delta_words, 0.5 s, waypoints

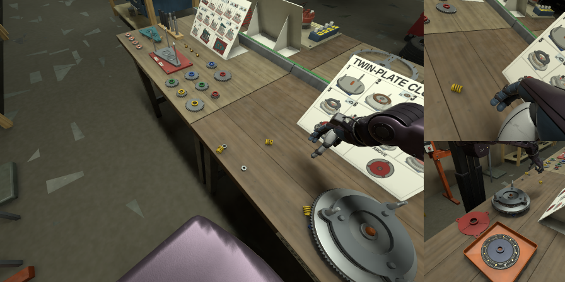R 297 418 275, -34 93 -10, 37 23 90, 60, tips 13 3 105, 20 76 105, 6 75 105, -8 34 56, -18 33 50. Base. Head 50 55. Camera 1430, 0 82 57, 100 0 0

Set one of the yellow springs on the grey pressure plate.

R left 58 down 95 away 118 tipaway 19 ccw 13 tipleft 22 open 1t500500500i500500500m500500500r500500501l501500500 B500500500
